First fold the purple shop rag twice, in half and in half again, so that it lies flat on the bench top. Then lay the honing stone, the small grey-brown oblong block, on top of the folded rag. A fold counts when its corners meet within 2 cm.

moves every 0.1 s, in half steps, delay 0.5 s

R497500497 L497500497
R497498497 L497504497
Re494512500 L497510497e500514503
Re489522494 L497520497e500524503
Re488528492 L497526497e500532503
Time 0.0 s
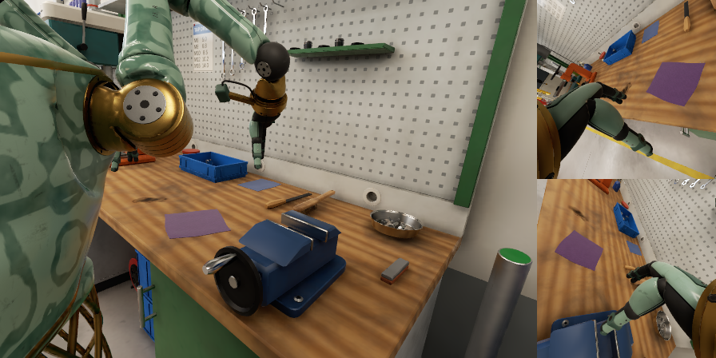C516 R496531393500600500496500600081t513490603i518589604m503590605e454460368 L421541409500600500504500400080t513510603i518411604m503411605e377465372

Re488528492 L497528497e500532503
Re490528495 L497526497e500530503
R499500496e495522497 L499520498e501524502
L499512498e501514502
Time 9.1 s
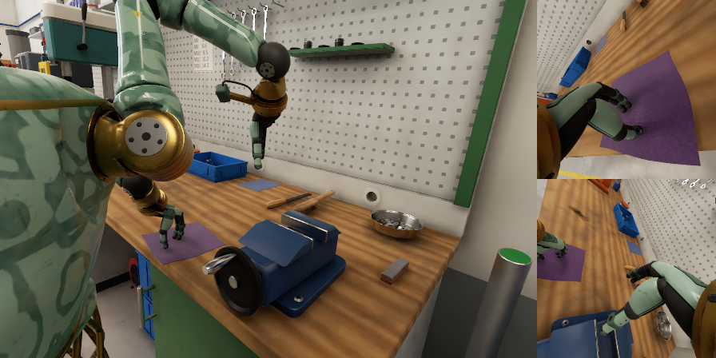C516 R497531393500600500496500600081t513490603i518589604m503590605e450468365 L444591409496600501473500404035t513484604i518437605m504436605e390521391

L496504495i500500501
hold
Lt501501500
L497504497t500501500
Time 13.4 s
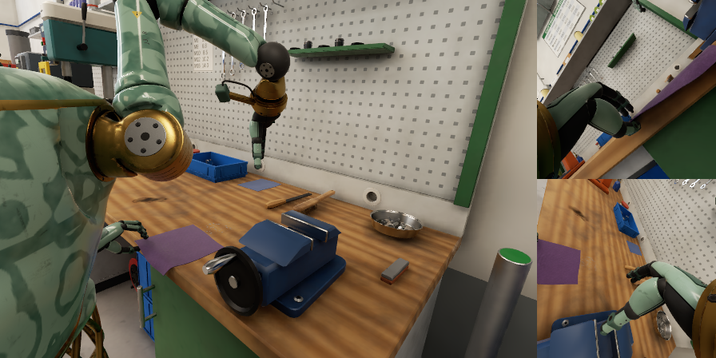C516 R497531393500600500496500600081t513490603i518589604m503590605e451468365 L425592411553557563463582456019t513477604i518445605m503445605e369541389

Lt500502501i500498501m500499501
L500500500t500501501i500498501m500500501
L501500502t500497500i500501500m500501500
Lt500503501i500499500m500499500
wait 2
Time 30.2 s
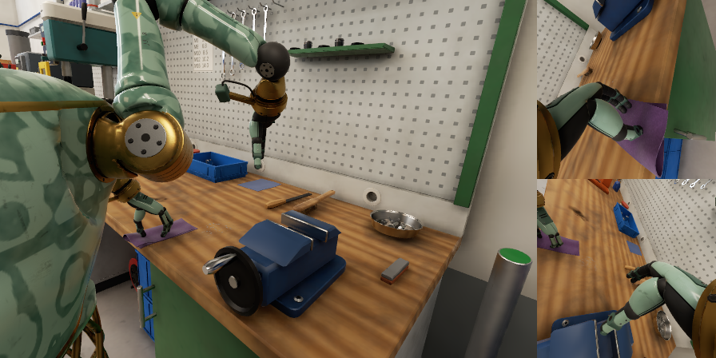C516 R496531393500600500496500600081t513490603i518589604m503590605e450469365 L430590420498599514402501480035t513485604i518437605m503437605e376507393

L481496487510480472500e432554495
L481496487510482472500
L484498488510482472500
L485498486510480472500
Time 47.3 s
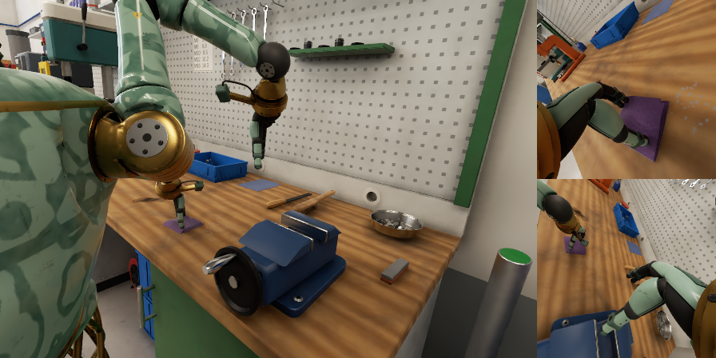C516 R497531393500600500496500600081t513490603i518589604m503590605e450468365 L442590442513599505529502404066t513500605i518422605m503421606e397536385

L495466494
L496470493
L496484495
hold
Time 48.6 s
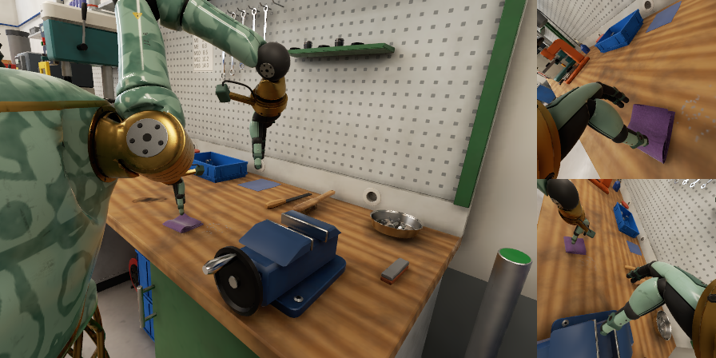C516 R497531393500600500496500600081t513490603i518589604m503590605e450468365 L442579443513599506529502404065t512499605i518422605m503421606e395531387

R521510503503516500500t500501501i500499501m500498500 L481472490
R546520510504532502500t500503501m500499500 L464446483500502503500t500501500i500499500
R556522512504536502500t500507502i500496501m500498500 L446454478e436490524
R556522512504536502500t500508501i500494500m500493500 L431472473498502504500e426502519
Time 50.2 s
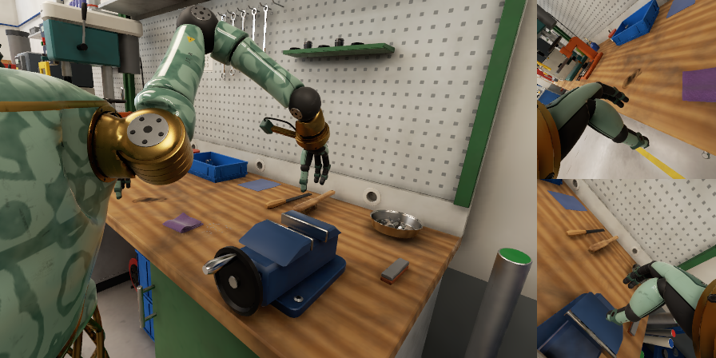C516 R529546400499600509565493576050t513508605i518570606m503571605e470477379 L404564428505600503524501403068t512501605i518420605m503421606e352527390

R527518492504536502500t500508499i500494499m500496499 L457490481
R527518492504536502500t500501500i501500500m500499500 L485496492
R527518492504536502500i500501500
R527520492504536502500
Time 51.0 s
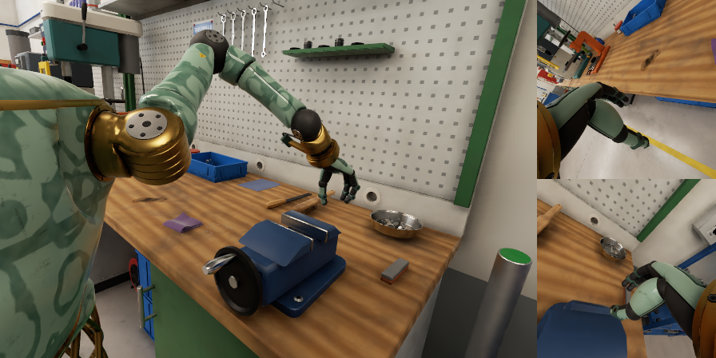C516 R542554399504599515595492529041t513513604i518566605m504567605e474484385 L382559419500600500522500402069t512501605i518420605m503420606e333523379

R526516490504536499500e570474447
R527516492504536499500e573484444
R526518490506536500500e559506464
R525520489505536503500e547522483
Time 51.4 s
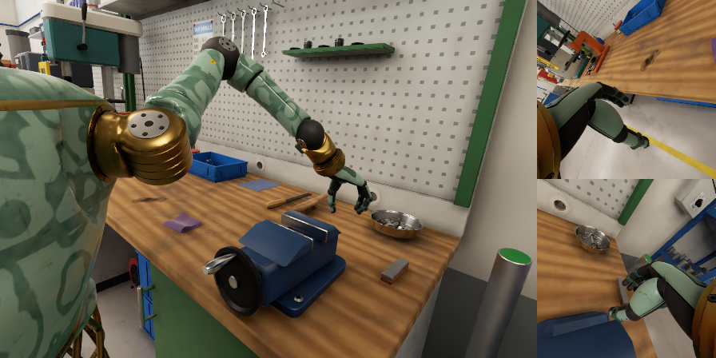C516 R549558397507598517600493501044t513511605i518567605m504568605e479485385 L382559419500600500522500402069t512501605i518420605m503420606e333523379

R532522491504536502500e543534494
R539528490504536502500e546546497
R549534489504536502500e550560496
R556538488504534502500e550574499
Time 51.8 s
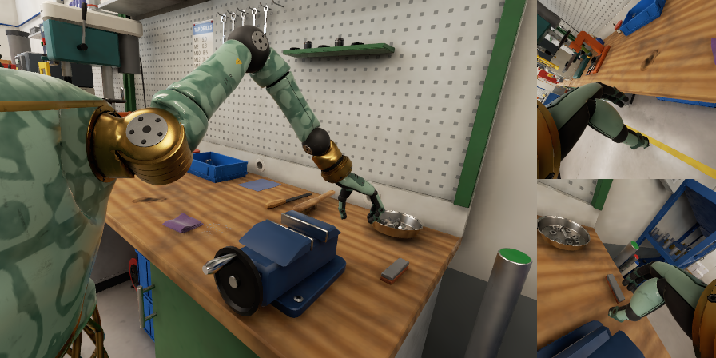C516 R555562396511598518596494473044t513511605i518567605m504568605e493483375 L382559419500600500522500402069t512501605i518420605m503420606e333523379

R559538488506534500500e547586499
R556534488504534499500
R533518490503522500500
R508502493502506499500
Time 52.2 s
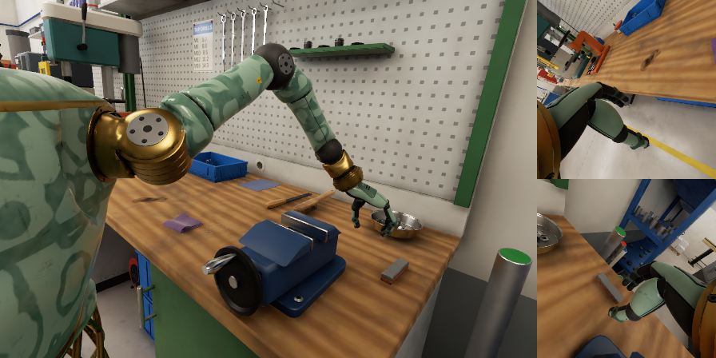C516 R564569395514597518585498447044t513511605i518567605m504568605e503492373 L382559419500600500522500402069t512501605i518420605m503420606e333523379

hold
hold
hold
R497498497
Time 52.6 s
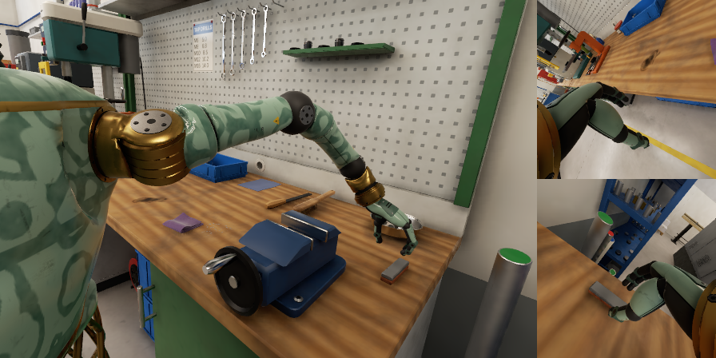C516 R576577393516597517571500429044t513511605i518567605m504568605e511509372 L382559419500600500522500402069t512501605i518420605m503420606e333523379

L502500499
L503500500
hold
hold
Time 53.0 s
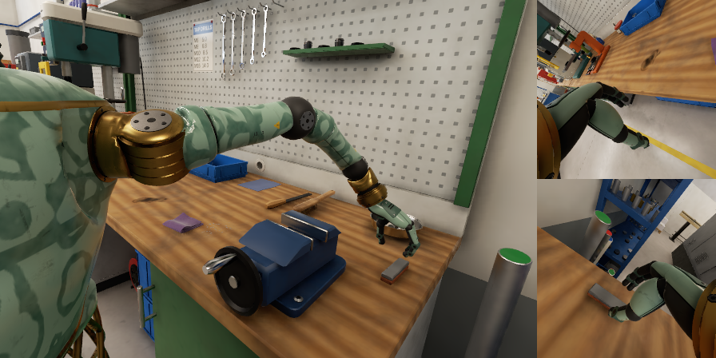C516 R576576393517597517571500430044t513511605i518567605m504568605e511508372 L382559419500600500522500402069t512501605i518420605m503420606e333523379

hold
R503518492503504497500
R511538491506508495500
R509538492
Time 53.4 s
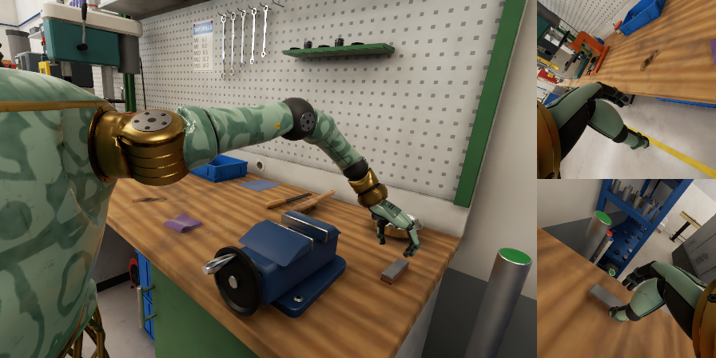C516 R576576393517597517571500430044t513511605i518567605m504568605e511509372 L383559419500600500522500402069t512501605i518420605m503420606e334523380

R502528493
R498524494
R495522494
R495520494
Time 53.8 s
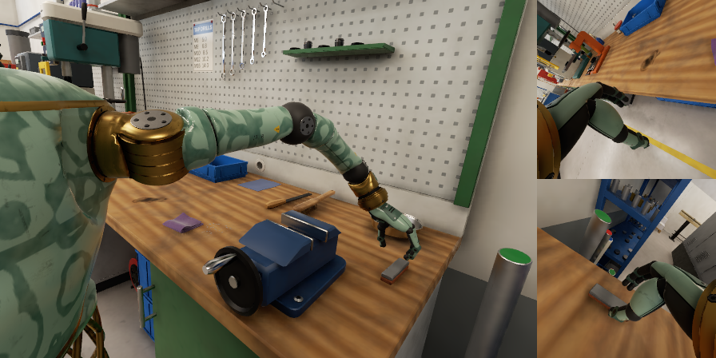C516 R578580393519596518569500428044t513511605i518567605m504568605e511514373 L382559419500600500522500402069t512501605i518420605m503420606e334523379

R493518495
R493510495
R495502497
hold
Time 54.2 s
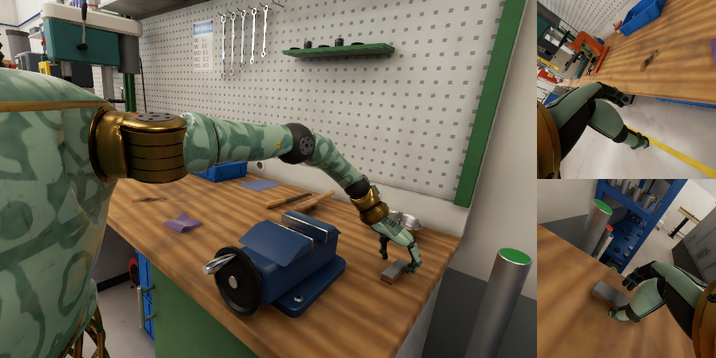C516 R579588392520596519569500427044t513511605i518567605m504568605e511521373 L382559419500600500522500402069t512501605i518420605m503420606e334523379

hold
hold
hold
Rt500505500i500495500m500495500
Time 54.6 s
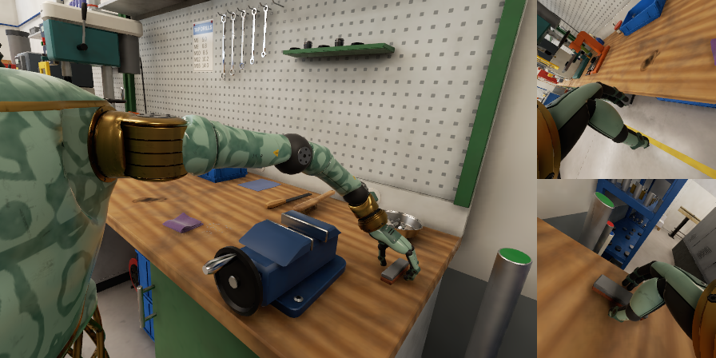C516 R579590393520596519569500427044t513511605i518567605m504568605e511524373 L382559419500600500522500402069t512501605i518420605m503420606e334523379

hold
Rt500505500i500495500m500495500
Rt500505500i500495500m500495500
Rt500504500i500495500m500495500
Rt500504500i500495500m500495500
Rt500504500i500495500m500495500
Rt500504500i500495500m500495500
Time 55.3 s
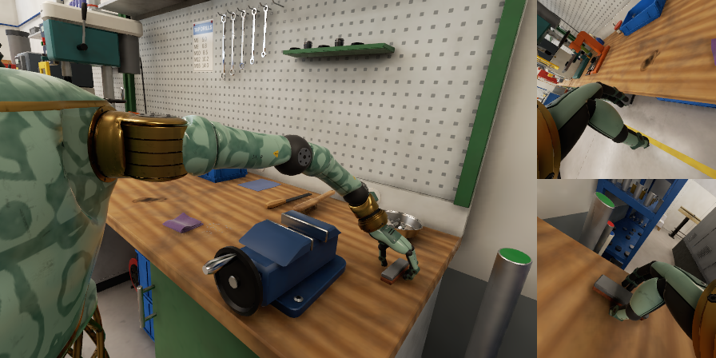C516 R579590393520596519569500427036t513515605i518563605m504564605e511524373 L382559419500600500522500402069t512501605i518420605m503420606e334523379

Rt500505500i500495500m500495500
Rt500502500i500499500m500499500
Rt500507498i500497499m500499499
Rt501512497i500494498m500497498
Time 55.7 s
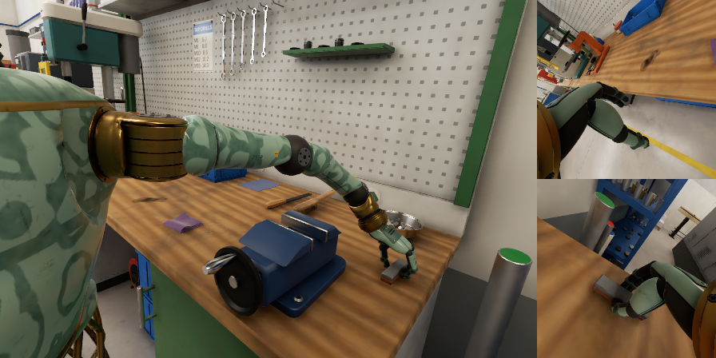C516 R579590392520596519569500427026t513519605i518558605m504558605e511524373 L383559419500600500522500402069t512501605i518420605m503420606e334523379

R495498494t501513496i500493497
Rt501513497i500492498m500495499
Rm500495499
hold
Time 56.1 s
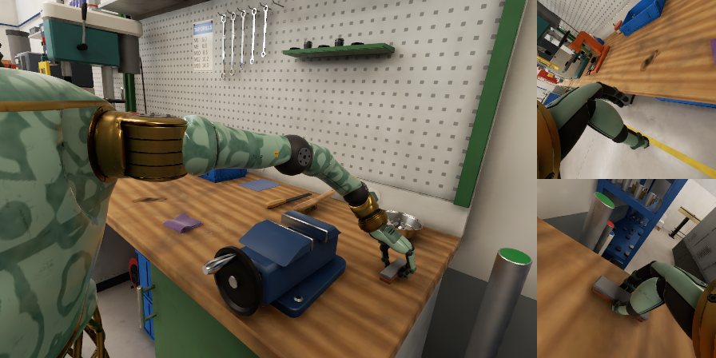C516 R579590393520596519569500427021t513522605i518555605m504555605e511524373 L382559419500600500522500402069t512501605i518420605m503420606e334523379

Rm500495498
hold
R495494497
R495478497
R493460495
R490452495
R483448499
R466434506502494499500
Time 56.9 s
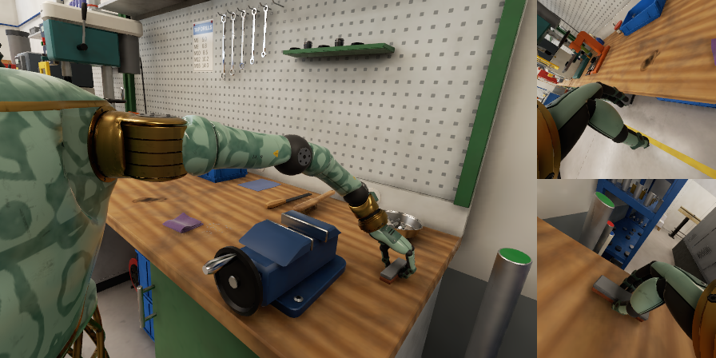C516 R579590392520596519569500427021t513522605i518554605m503555605e511524373 L382559419500600500522500402069t512501605i518420605m503420606e334523379

R450418509499488498500
R440410510499486498500
R434412512500486500500
R426424519500484500500
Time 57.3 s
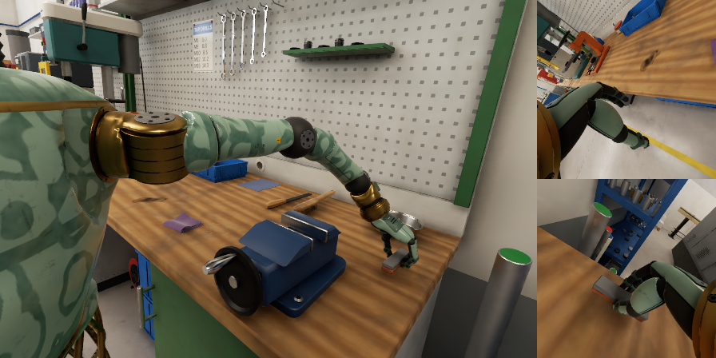C516 R578581393520596519569500427021t513522605i518554605m503555605e511513373 L383559419500600500522500402069t512501605i518420605m503420606e333523379

R417440527500482500500
R410462536500478500500
R405480543498474501500
R402492549498474501500
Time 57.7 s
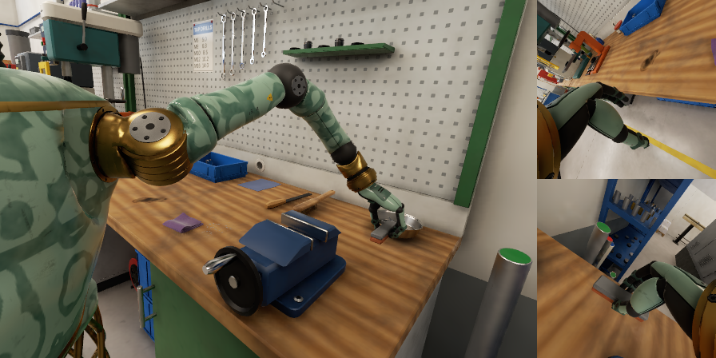C516 R566562396518596521575500434021t513522605i518554605m503555605e503490372 L382559419500600500522500402069t512501605i518420605m503420606e333523379

R400498550500474503500
R400502547500474503500e450490512
R399504546500474503500e450494512 L499500496
R398508544501474502500e448500516
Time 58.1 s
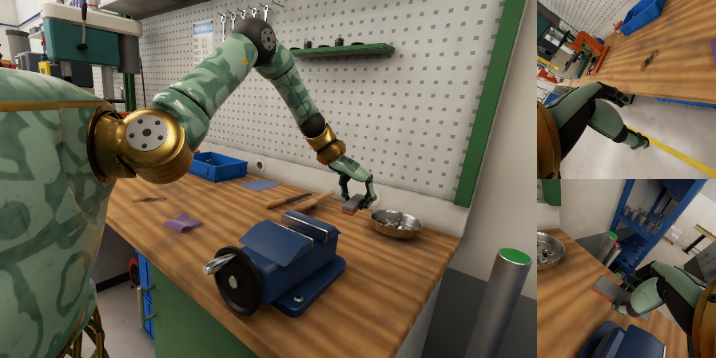C516 R548553403516596523585499447021t513522605i518554605m503555605e488478373 L382559419500600500522500402069t512501605i518420605m503420606e334523380

R396514543501474502500
R397518540498476501500
R397522537498480501500
R397528534500480503500
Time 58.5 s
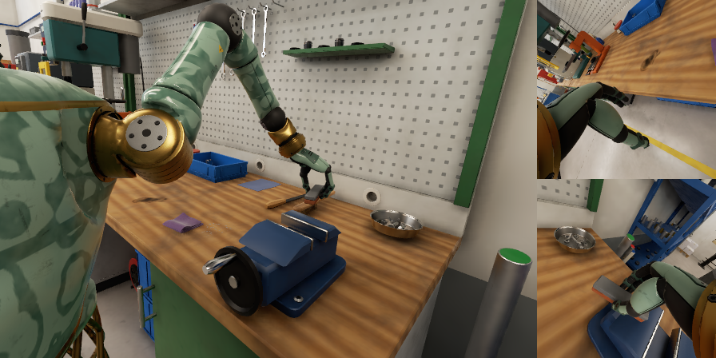C516 R527553413511596526593499464021t513522605i518554605m503555605e475475376 L382559419500600500522500402069t512501605i518420605m503420606e334523380

R396532533500480503500e458522518
R397532531500480503500e466526519
R399532530500480503500e466528519
R399532530500480503500e463532519
